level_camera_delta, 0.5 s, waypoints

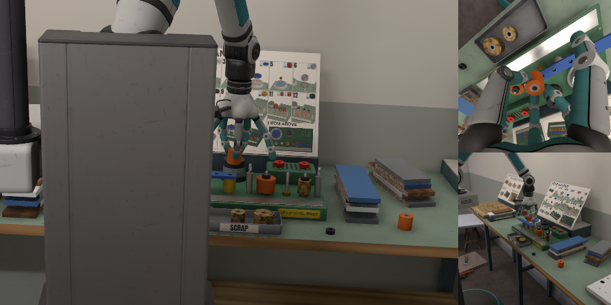R 42 526 1652, -1 100 -1, -7 0 100, 28, tips 0 -23 146, 89 -29 145, 13 18 146, -12 17 145, -89 -29 145. Base. Camera 646, 2 31 95, 100 -5 0

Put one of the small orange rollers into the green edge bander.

R626492523500508499485t500508496i500500500m495492496r503496498l500500501
